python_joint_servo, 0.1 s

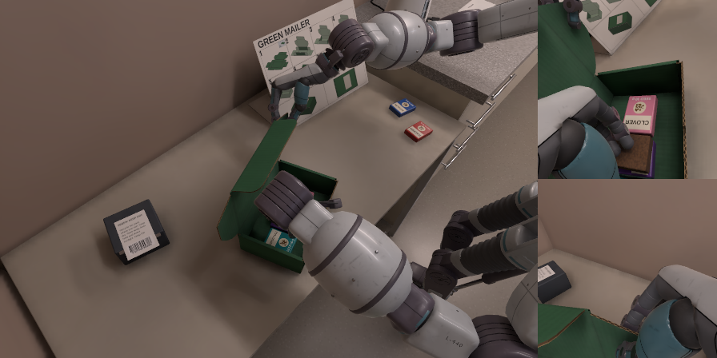R joints 58 12 -64 97 34 -64 75, 631 269 985, -17 55 -82, 98 16 -9, 0, tips 22 48 153, 30 67 154, 5 67 155. L joints 6 40 11 107 64 -87 -39, 488 441 866, -16 5 -99, -69 71 15, 46, tips 22 -25 153, 30 -91 154, 6 -91 154. Torso joints 555. Base. Camera 284 819 1628, 34 -48 -81, -81 -59 0
right.servo_j([1.017, 0.214, -1.117, 1.698, 0.598, -1.117, 1.313])
right.gripper.move(0.000)
right.move_thumb(0.022, 0.048, 0.153)
right.move_index(0.030, 0.067, 0.154)
right.move_middle(0.005, 0.067, 0.155)
left.servo_j([0.111, 0.698, 0.192, 1.862, 1.116, -1.521, -0.675])
left.gripper.move(0.046)
left.move_thumb(0.022, -0.025, 0.153)
left.move_index(0.030, -0.091, 0.154)
left.move_middle(0.006, -0.091, 0.154)
torso.move(0.555)
base.move(0.000, 0.000, 0.000)

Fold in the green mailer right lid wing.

right.servo_j([0.983, 0.186, -1.111, 1.745, 0.444, -1.225, 1.475])
right.move_thumb(0.022, 0.060, 0.149)
right.move_index(0.030, 0.060, 0.151)
right.move_middle(0.006, 0.062, 0.152)
left.servo_j([0.123, 0.699, 0.172, 1.839, 1.112, -1.531, -0.674])
left.gripper.move(0.056)
left.move_thumb(0.022, -0.024, 0.153)
left.move_middle(0.006, -0.110, 0.159)
torso.move(0.554)
